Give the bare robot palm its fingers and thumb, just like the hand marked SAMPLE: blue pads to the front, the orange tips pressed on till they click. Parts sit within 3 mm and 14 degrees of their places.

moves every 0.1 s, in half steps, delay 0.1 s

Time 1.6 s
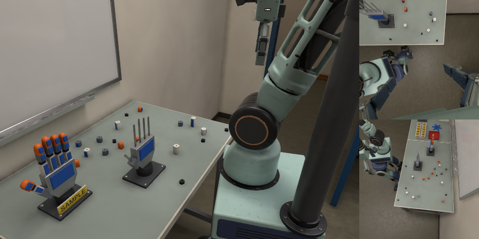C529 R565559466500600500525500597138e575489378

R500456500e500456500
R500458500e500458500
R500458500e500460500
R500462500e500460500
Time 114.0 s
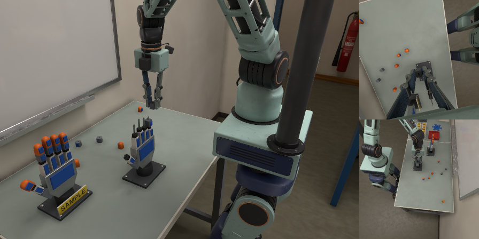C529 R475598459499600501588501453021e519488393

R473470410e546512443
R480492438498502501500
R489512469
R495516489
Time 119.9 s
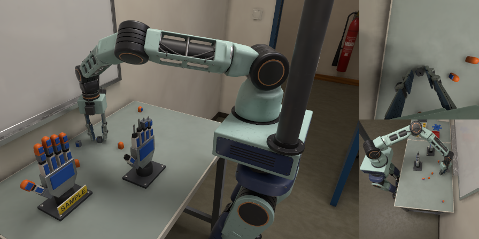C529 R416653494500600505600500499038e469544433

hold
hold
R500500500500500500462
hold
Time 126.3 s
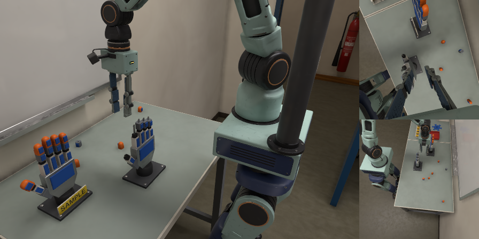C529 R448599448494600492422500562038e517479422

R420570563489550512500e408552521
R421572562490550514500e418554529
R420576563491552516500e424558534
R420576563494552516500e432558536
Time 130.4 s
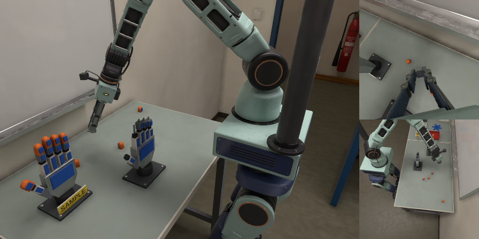C529 R424622466461591488468499595021e500490439

R578426440499456498500
R577426439499458498500
R578426440498458497500
R581428441498456497500
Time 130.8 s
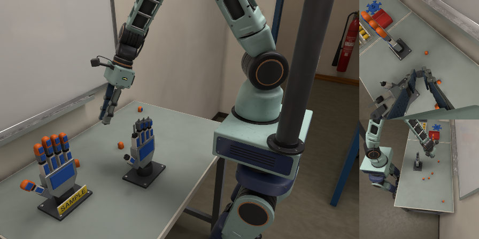C529 R441606453466591476441499580021e518478436

R582432440499456498500
R581448438499458498500
R580472439499462498500
R560498450499470498500
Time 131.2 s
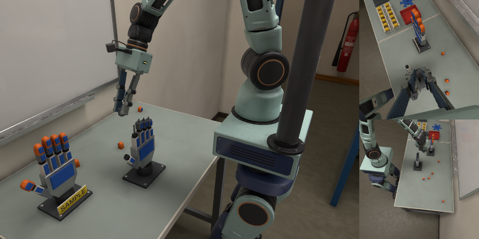C529 R459593440475591467419499558021e538471436

R529518468501484497500
R509520482499492496500
R502512492
hold
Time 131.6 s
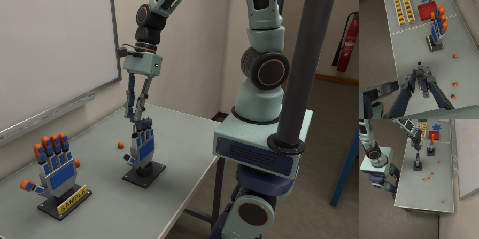C529 R465596434480591464413500549021e537471435

hold
hold
R498502501
R498506501499500503500
R500508500
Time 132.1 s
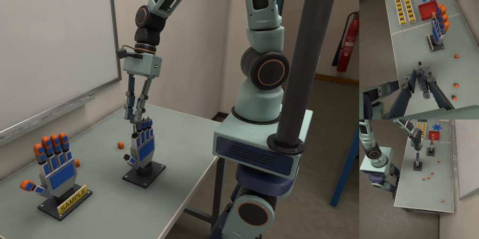C529 R465596434480591464413500549021e537471435

R500510500
R500510500
R500512500
R500510500
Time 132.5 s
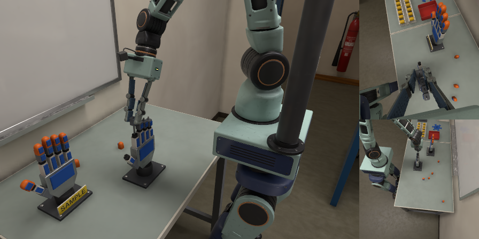C529 R464598434479591464413499549021e535471435

R500506500
hold
hold
R500516500
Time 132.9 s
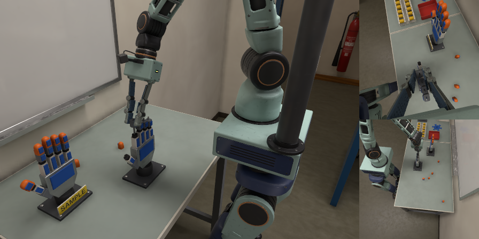C529 R464599434479591464413499549021e534472436

R500532500
R500536500e468510492
R501526502502500499517
R501512502
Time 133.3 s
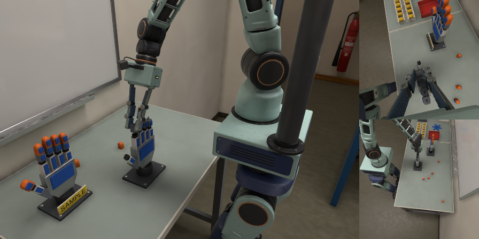C529 R464605434480591464413500549021e528474435

R501504502
hold
hold
R499500498
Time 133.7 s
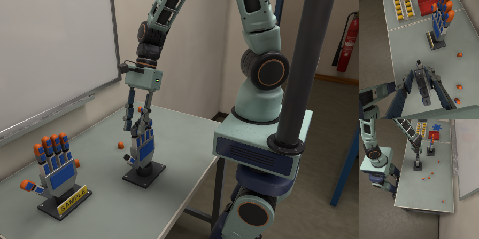C529 R465606434480591465413500549038e528474435

hold
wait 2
R504484507
R507464514
R509442528500504500500
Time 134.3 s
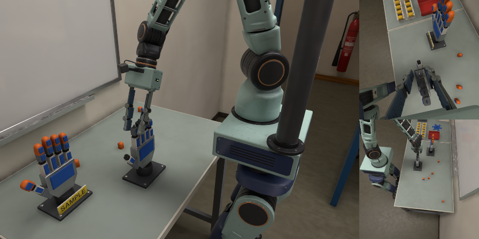C529 R465604435480591465413500549038e531473435

R506434544502512499500
R486460572508534494500
R465500596512556489500
R462536598513568487500
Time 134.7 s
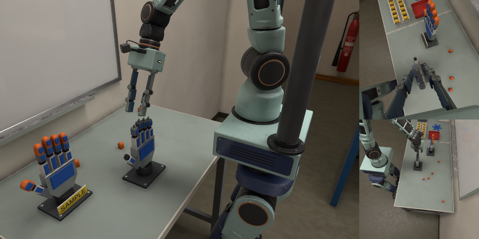C529 R464594447476593472423499564038e537471436

R476558590513570484500
R497578579510572483500
R513592566508572483500e410536484
R526600567507572481500
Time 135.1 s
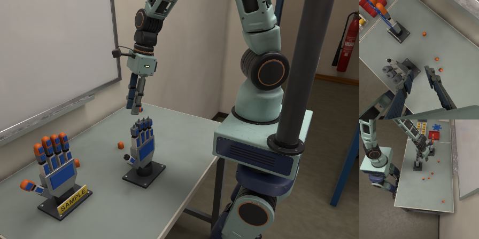C529 R461608466478597491465501594038e520477435

R529600568505572479500
R532598570504572481500
R531594568499568481500
R528586560497560485500
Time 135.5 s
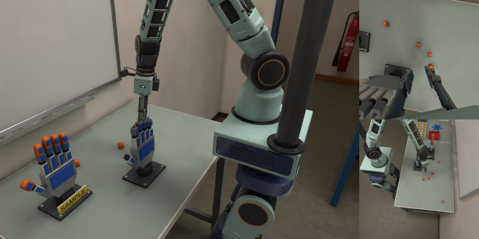C529 R467629480492600501519500598038e498491436

R524576547497550488500e432572524
R516558528498530494500e455554518
R507540510e475530517
R501520502500502500500e491512508
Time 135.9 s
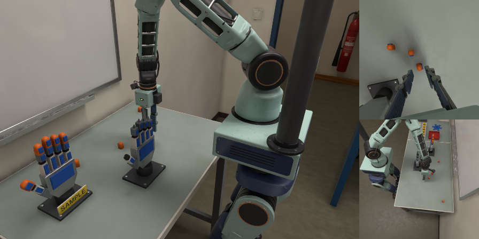C529 R471644489500600500547500588038e487503441

Re499502503
hold
hold
R500518500501498502500
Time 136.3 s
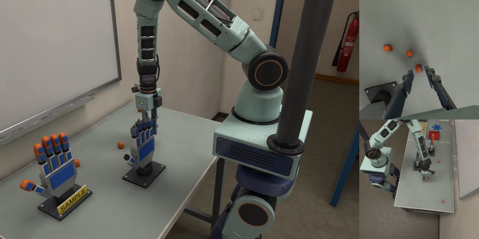C529 R471646489500600500548500588038e487504441

R498538501
R500544500500498500500
R500538500
R500520500
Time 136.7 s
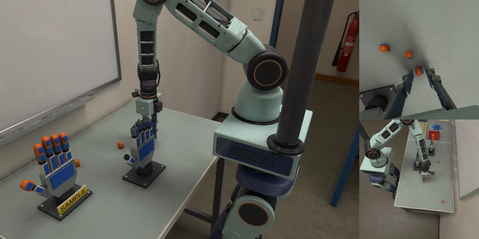C529 R471653489500600500547500588038e484509446

hold
R499500498
hold
hold
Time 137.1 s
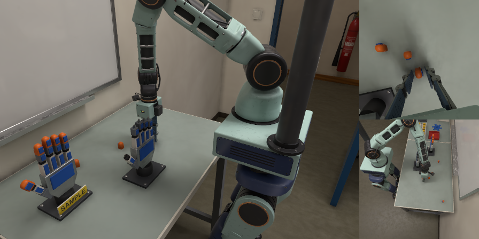C529 R471655489500600500547500588038e484509446

hold
R500500500500500500462
hold
hold
hold
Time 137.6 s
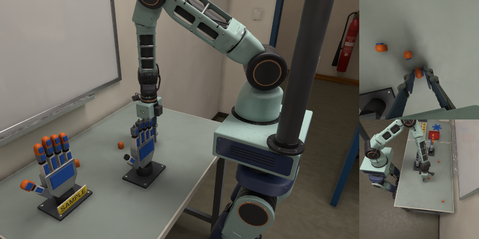C529 R471655489500600500547500588022e484509446

hold
hold
R500490500
R500474500
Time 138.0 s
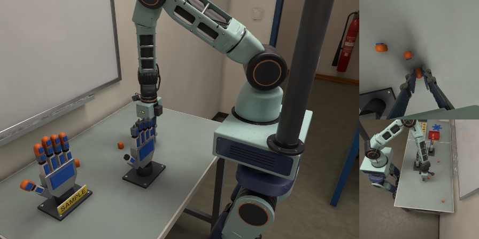C529 R471654489500600500547500589021e484509446

R493456490
R484438470e519464439
R474428447
R463426431
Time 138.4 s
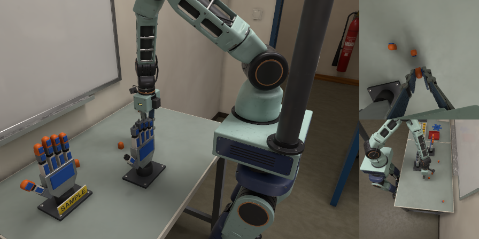C529 R468644485499600500547501588021e487503440

R459428424502502499500
R457428418502506499500
R456430416502512503500
R453432416504520507500e553474421
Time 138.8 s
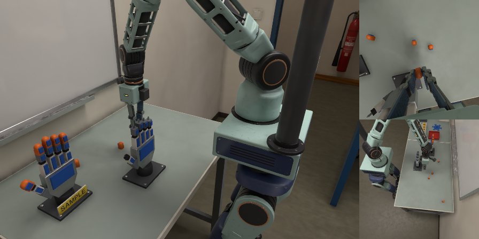C529 R460628468499600501549499587021e496494421

R450436415507534510500e554484411
R448442412512548514500e556496400
R446450416516558516500e552516388
R450458423520564515500
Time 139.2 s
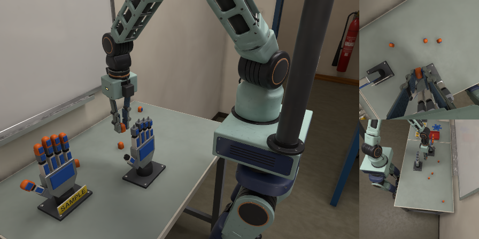C529 R448613447491599511576500565021e511492397

R458466427522568514500
R468474430525568512500
R483486435526568509500
R499500438526566507500
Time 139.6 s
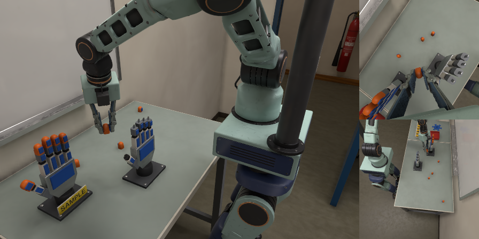C529 R441607432494595532598499521021e518508371

R519514442527568504500e512618417
R540526444528568498500
R551534451526564495500
R553538457522558493500
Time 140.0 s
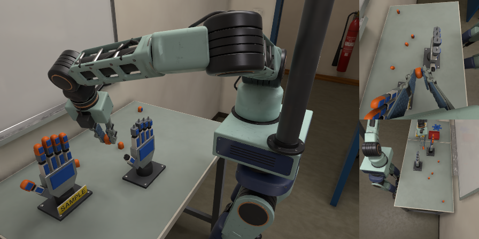C529 R449611420514586549596501471021e520532357

R544534473513544494500
R529532493507524496500
R515526504502510499500
R505512504
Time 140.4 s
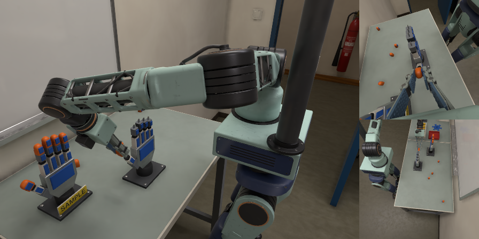C529 R456618417527582550588501452021e518540355

hold
hold
hold
R501504504
R503508508
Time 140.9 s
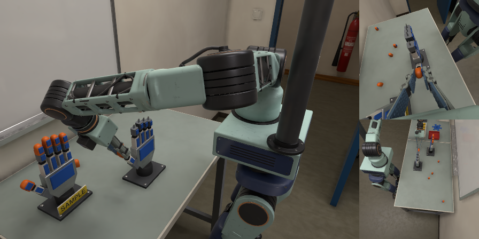C529 R456619417527582550588501452021e518539355

R504510507
R503510505
R503508505
R503508508
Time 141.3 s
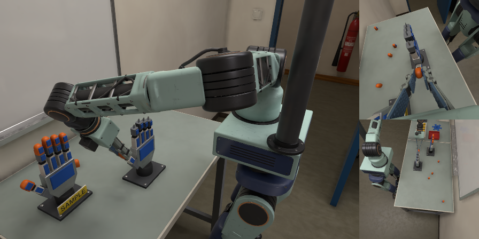C529 R456621418527582550588501452021e518540355

R503510508
R504510507502500499500e499512498
R504508507e501512497
R504508507e497508499
